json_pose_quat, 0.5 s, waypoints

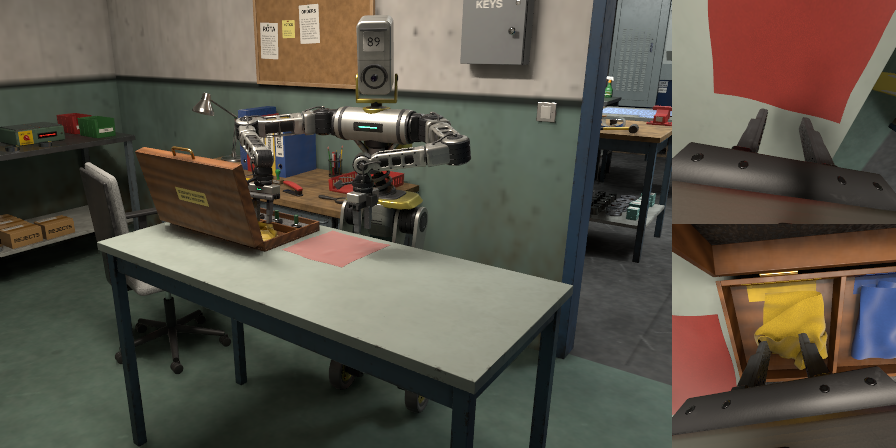R 455 -235 80, 8 0 -100, -1 -100 0, 40. L 422 136 94, 0 0 -100, -99 16 0, 44. Base. Camera 2037 950 680, -83 -47 -30, -49 87 -1
{"right": {"position": [0.455, -0.235, 0.080], "rotation": [0.001, 0.999, -0.004, 0.041], "gripper": 0.040}, "left": {"position": [0.422, 0.136, 0.094], "rotation": [0.001, -0.648, 0.762, -0.002], "gripper": 0.044}, "base": [0.000, 0.000, 0.000]}

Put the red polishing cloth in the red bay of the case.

{"right": {"position": [0.428, -0.187, 0.105], "rotation": [0.001, 0.985, 0.173, 0.012]}, "left": {"gripper": 0.054}}
